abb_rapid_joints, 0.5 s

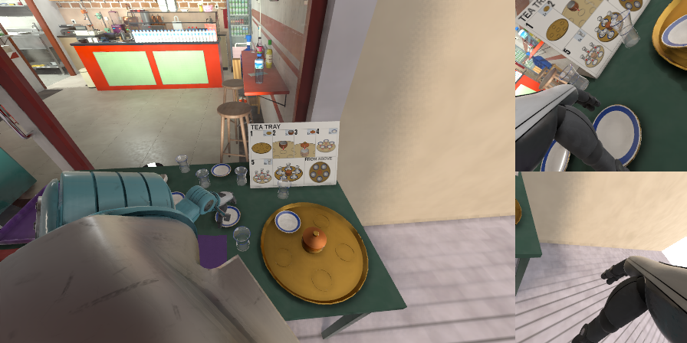R joints 3 31 -3 137 23 -95 24, 383 -277 211, 0 0 -100, 100 0 0, 96, tips 15 -12 123, 21 106 124, 4 106 125. L joints -28 18 31 111 20 -55 16, 268 501 37, 0 0 -100, -84 -55 1, 96, tips 15 15 121, 21 -108 123, 4 -110 123. Torso joints 429. Base. Head 52 42. Camera 84 66 673, 46 59 -67, 79 -62 0
T_ROB_R: MoveAbsJ [3.5,31.4,-2.8,137.0,23.1,-94.8,24.3], vmax, fine, tool0;
T_ROB_R: g_MoveTo 96.0;
T_ROB_R: Set_thumb [15.0,-11.9,123.1];
T_ROB_R: Set_index [21.2,105.6,124.3];
T_ROB_R: Set_middle [4.0,106.1,125.3];
T_ROB_L: MoveAbsJ [-27.8,18.5,30.5,110.9,19.8,-55.1,16.4], vmax, fine, tool0;
T_ROB_L: g_MoveTo 96.0;
T_ROB_L: Set_thumb [14.9,15.1,121.2];
T_ROB_L: Set_index [21.4,-108.0,123.2];
T_ROB_L: Set_middle [4.4,-109.7,123.1];
Set_torso [429.4];
Set_base [0.0,0.0,0.0];
Set_head [52.0,42.0];

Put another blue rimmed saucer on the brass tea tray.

T_ROB_L: MoveAbsJ [-21.5,24.7,29.5,106.6,23.4,-63.5,16.9], vmax, fine, tool0;
T_ROB_L: g_MoveTo 76.0;
T_ROB_L: Set_thumb [15.0,-0.4,124.1];
T_ROB_L: Set_index [21.3,-87.5,125.4];
T_ROB_L: Set_middle [4.4,-88.1,125.1];
